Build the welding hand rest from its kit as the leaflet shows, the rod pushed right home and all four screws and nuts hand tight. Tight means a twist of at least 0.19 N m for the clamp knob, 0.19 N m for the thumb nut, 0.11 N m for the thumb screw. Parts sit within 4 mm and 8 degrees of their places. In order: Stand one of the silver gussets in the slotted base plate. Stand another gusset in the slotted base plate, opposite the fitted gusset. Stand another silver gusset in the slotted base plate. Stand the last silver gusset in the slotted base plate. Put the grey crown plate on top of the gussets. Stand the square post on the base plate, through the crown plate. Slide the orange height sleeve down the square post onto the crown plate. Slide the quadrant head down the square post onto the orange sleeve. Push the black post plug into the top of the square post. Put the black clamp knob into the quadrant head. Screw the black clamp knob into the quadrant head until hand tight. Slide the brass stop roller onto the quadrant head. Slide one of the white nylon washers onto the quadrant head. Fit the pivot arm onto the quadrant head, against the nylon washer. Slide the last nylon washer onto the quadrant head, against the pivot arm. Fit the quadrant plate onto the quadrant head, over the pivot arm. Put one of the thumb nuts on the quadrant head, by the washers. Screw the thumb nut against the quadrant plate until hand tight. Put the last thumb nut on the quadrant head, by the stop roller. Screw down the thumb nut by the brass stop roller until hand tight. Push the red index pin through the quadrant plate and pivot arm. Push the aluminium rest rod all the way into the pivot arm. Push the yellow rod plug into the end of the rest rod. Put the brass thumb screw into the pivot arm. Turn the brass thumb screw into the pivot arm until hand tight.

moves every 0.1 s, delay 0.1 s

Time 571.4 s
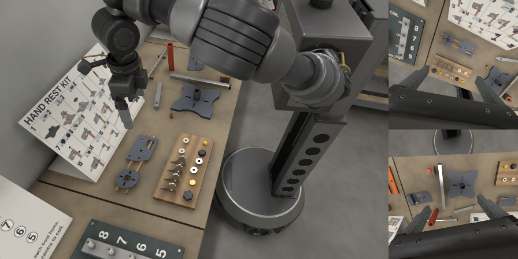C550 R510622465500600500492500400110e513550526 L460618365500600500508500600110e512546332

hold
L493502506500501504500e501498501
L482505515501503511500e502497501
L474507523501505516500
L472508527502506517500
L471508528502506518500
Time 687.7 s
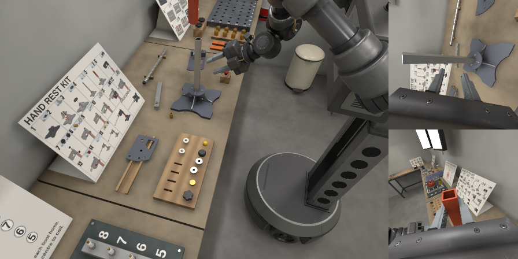C550 R496585468447534423418500557027e587579553 L514640445422557527554582482040e546547406

R508500471500487500500
R507501471500487500500
R507502470500487501500
R507500472500488501500
R505503481500492500500
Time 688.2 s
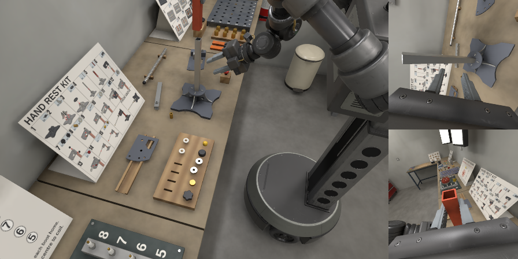C550 R500585454465535413407500537027e581577544 L514640445423557527554582482040e546547406

R502506492
R501509500
R501508502
R501506501
hold
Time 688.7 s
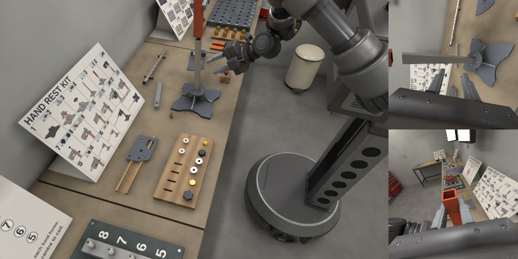C550 R501589451470535411405500532027e579579542 L514640445423557527554582482040e546547406

hold
hold
hold
R500500501
R500501500
R500503500
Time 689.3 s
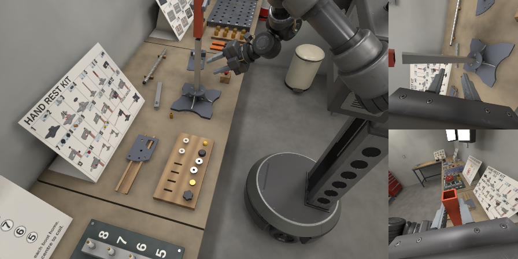C550 R500589451470535411405500532027e579579542 L514640445423557527554582482040e546547406

R501503500
R501503500
R501503500
hold
hold
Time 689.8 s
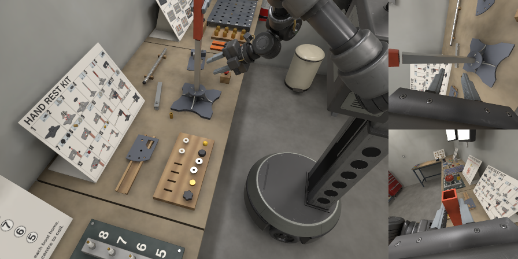C550 R500591451470535411405500532027e579580542 L514640445423557527554582482040e546547406

hold
hold
R501499501
hold
R501500501
R501501501
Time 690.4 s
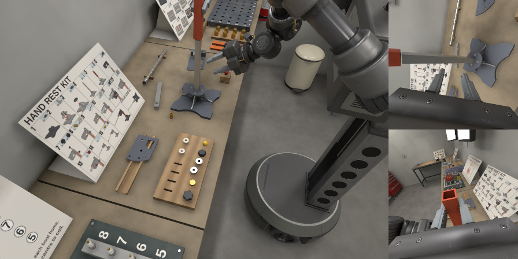C550 R501592451470535411405500532027e579581542 L514640445423557527554582482040e546547406

R501502500
R501502500
hold
R501501500
R501501500
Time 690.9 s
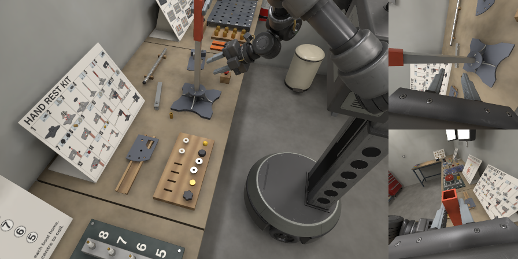C550 R501593451470535411405500532027e579581543 L514640445423557527554582482040e546547406

R500502500
R500502500
hold
hold
hold
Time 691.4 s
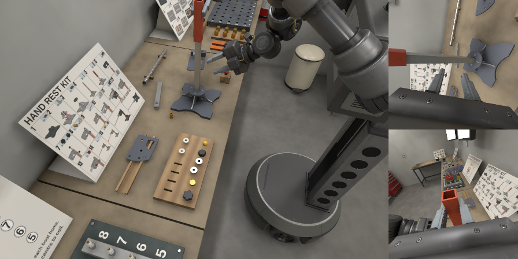C550 R501594451470535411405500532027e579582543 L514640445423557527554582482040e546547406

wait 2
R501502500
R501506500
R501508500
R500508501
R500507501
R500509501
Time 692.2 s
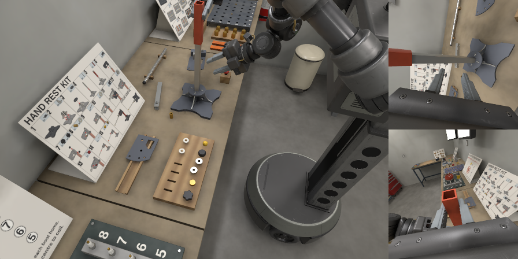C550 R501597451470535411405500532027e579584543 L514640445423557527554582482040e546547406

R501513500
R501519500
R501521499
R500522499
R500522499e500511502
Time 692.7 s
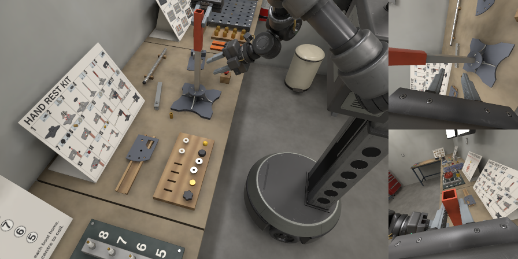C550 R501604451470535411405500532027e579588544 L514640445423557527554582482040e546547406

R501522500
R501522500
R500521501
R500522501
R500521500
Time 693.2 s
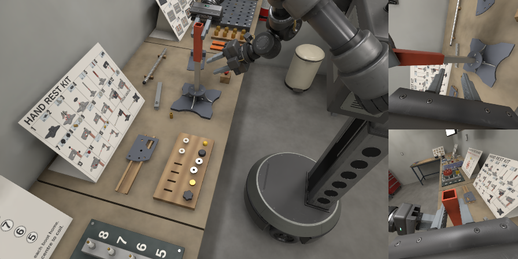C550 R501615451470535411405500532027e579594545 L514640445423557527554582482040e546547406

R501514500
hold
hold
hold
hold
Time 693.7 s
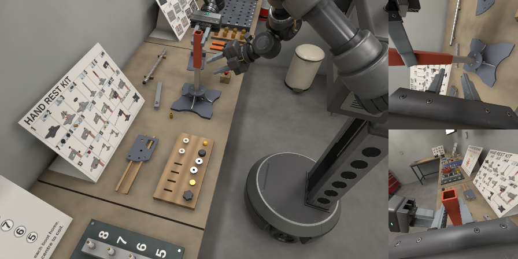C550 R501621451470535411405500532027e579598545 L514640445423557527554582482040e546547406

R500499500
R500503500
R500511500
R501519500
R501522500
R501523500
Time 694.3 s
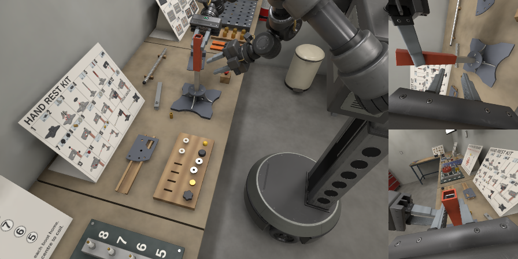C550 R501626451470535411405500532027e579600545 L514640445423557527554582482040e546547406

R501522500
R501521499
R501521500
R501521500
R501522500
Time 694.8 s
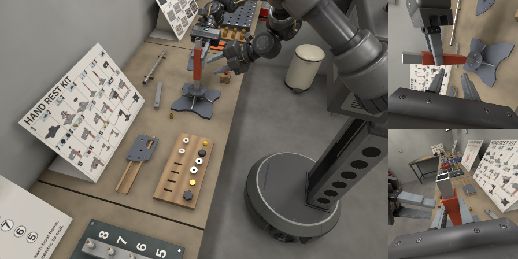C550 R501637451470535411405500532027e579607545 L514640445423557527554582482040e546547406

R501522500
R500523500
R500518500
R501512500
R501507500
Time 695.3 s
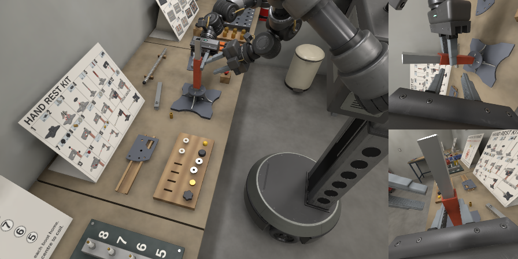C550 R501648451470535411405500532027e579613544 L514640445423557527554582482040e546547406

R500506500
R500505500
hold
hold
hold
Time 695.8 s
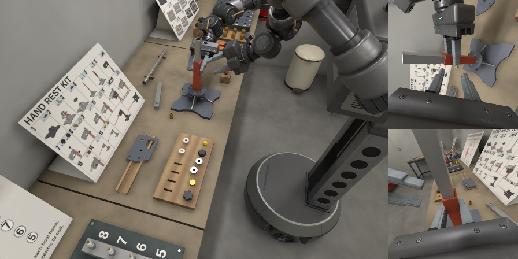C550 R501650451470535411405500532027e579615543 L514640445423557527554582482040e546547406

R501500500
R500502500
R500503500
R500503500
R501502500
R501504500
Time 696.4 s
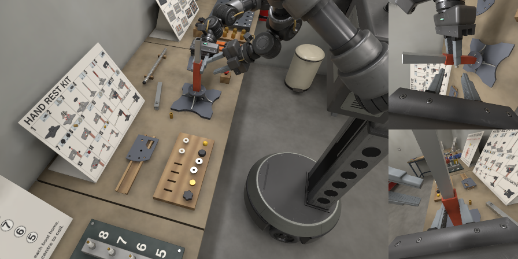C550 R501651451470535411405500532027e579615543 L514640445423557527554582482040e546547406

hold
R500504500
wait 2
R501504500500500500517
R501503500
R500501500
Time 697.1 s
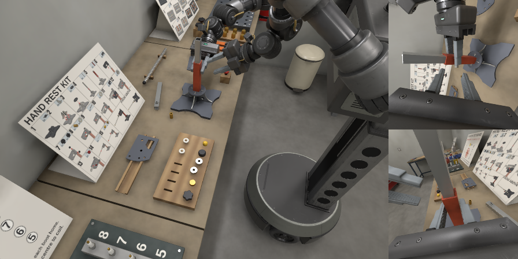C550 R501652451470534411405500532038e579616543 L514640445422557527554582482040e546547406

R500497500
R500497500
hold
R500499500
hold
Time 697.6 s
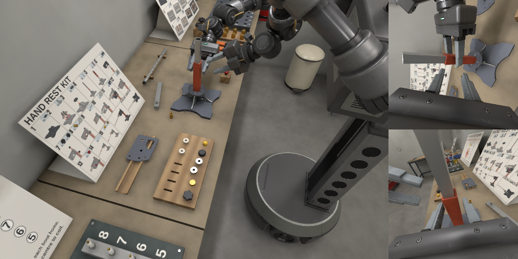C550 R501651451470534411405500532044e579616544 L514640445422557527554582482040e546547406

hold
hold
R503497508 L499500491
R506494516 L498500483
R507492521 L497501478
R508492520 L497501478
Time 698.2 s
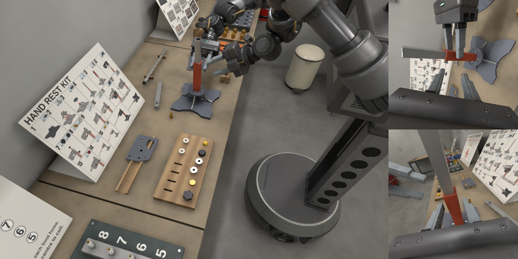C550 R502650455469534411405500532044e580615546 L513640441423557527554582482040e545547404

R508492520 L497500478
R506492521500501499500 L496501478499500499504
R503497522503504496500 L496505477498500495500
R500503522505508492500 L496510476497499490500e483503448
R498506523507511489500 L496513475496499487500
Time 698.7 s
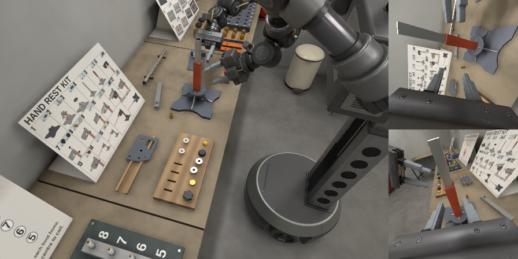C550 R505647466468537413407502536044e585612553 L512642430425561526558579480044e541547393

R499506522507511489500 L497513476496499486500e482514437
R499505524507512489500 L498513476496500486500e483521437
R499507524507511489500 L498514476496500486500
R499506524507512489500 L498514476496500486500
R499506524507512489500 L498513477496499486500
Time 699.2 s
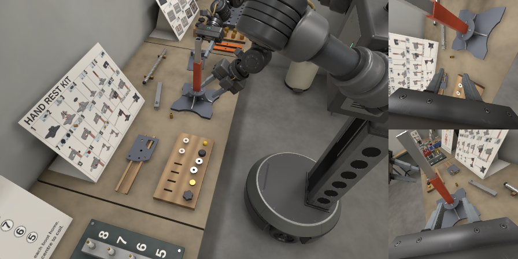C550 R504650477460553425417513554044e588606557 L510648418441578520574563476044e533554364

R499506524507512489500 L498512477496499486500
R499506524507511489500 L498512478495499486500
R499506524507511489500 L498512477495499487500
R500506524508511489500 L498511477496499487500
R500506524508511489500 L499511476496499487500e501515475
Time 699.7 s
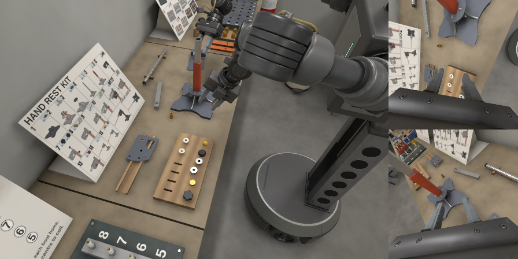C550 R503653489458568440432520571044e589599558 L509654407460591513587542474044e533559347

R500505524507512489500e495482494 L499510476496500486500e499518477
R500505524507512489500 L499510476496500486500
R500506524507512489500 L498510477496499486500
R500506524507511489500 L498512477495499487500
R500506525507511489500 L498512477495499487500
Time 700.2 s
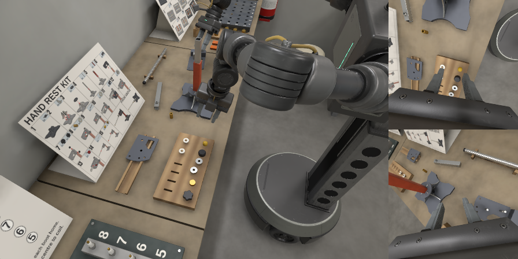C550 R504656500462582457451522585044e587592556 L509660396482598507594520472044e533566337

R500505525507511489500 L499512476495499487500
R501506524508511489500 L499511476496499487500
R501504524508512489500 L498516480
R501504524507512489500 L497521484499500496500
R502505524507512489500 L496524487
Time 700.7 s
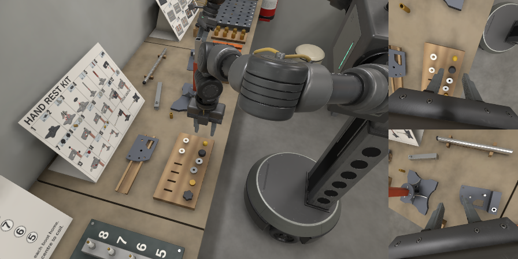C550 R504658512471592474472518594044e583587549 L508666385500600501596500473044e532570335

R502505524507511489500 L495524488e497523492
R502505524508511489500 L496524488
R502505524507511489500 L497523488
R502505524507512489500 L498515492
R502505524507512489500e480498460
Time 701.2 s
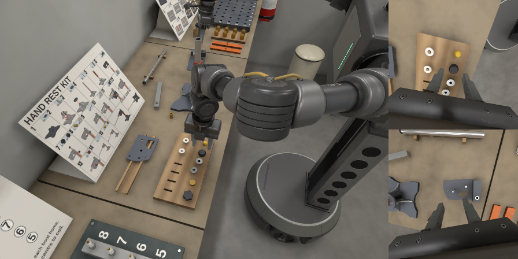C550 R504661524486598489494510599044e576584539 L506678379501600501596499473044e531580331

R503505524508512488500
R502504523508511490503e479511450
R501511518505507494500
R500520514
R501528514501500499495
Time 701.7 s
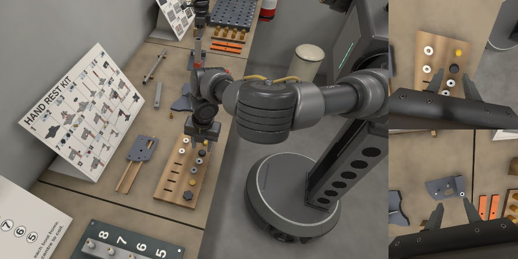C550 R505664534500600500511500599047e567587519 L506679378500600501596500473044e531581331

R501530514
R502529513
R502527512
R501517508
R501508504
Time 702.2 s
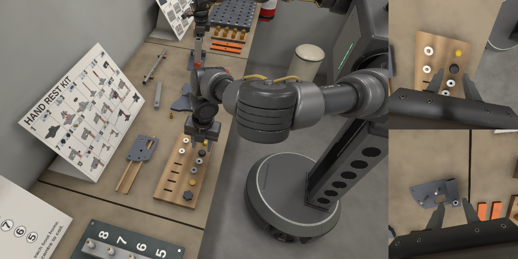C550 R506678540501600500511499599042e566598520 L506679379500600501596500473044e531581330

hold
hold
hold
hold
hold
hold
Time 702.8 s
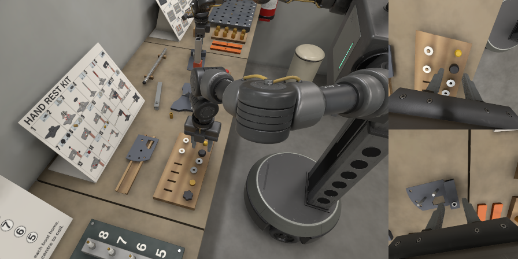C550 R506679541500600501511499599042e566599520 L506679379500600501596500473044e531581330

hold
hold
hold
L500500500
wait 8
R500504500 L501504499499500500496
R500509500499500501500 L502508499
R500512500 L502510499
R500512500 L501510500
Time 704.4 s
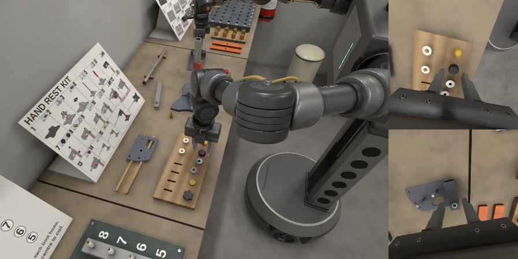C550 R506681541500600500511500599042e566600520 L506680378500600500596499473040e531582331

R500511500 L501509499
R500510500 L500508499500500501500e499510497
R500510500 L500507499
R500511500 L501508500
R500511500 L500509500e499510499
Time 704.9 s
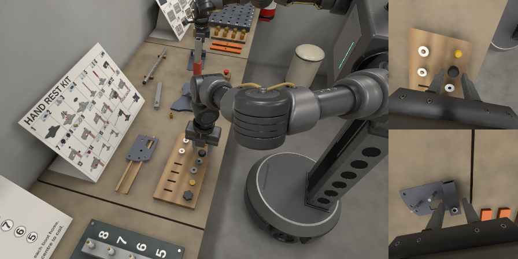C550 R506686541500600500511500599042e567604520 L506685378500600500596500473040e530586330

R500510501 L500508500
R500507500 L500505500
hold
hold
hold
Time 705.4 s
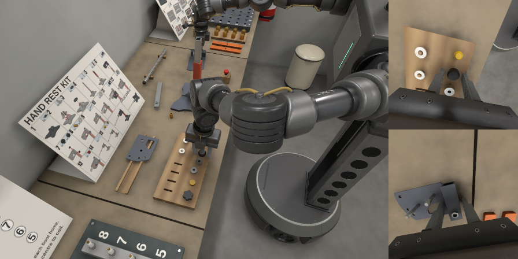C550 R506690541500600500511500599042e566607519 L506687378500600500596500473040e530589330

R500499501500500500460 L500500500500500500472
R500499501500500500460
R500500500500500500460
R500500500500500500472
hold
hold
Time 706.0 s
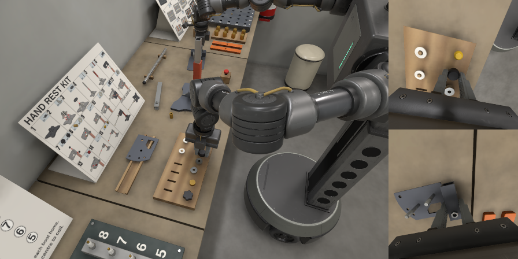C550 R506690541500600500511500599027e566607519 L506687378500600500596500473026e530589330

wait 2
R500497500 L500496500
R500494500 L500493500
R501491500 L500491500
R500488499 L501491500
R500488499 L501491500
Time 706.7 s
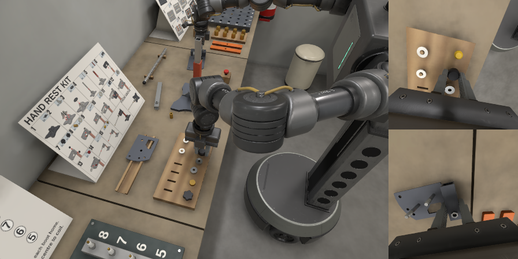C550 R506689541500600500511500599027e566606519 L506686378500600500596500473026e530588330

R500488500 L501491500
R500488500 L501492500
R500488500 L501492500
hold
hold
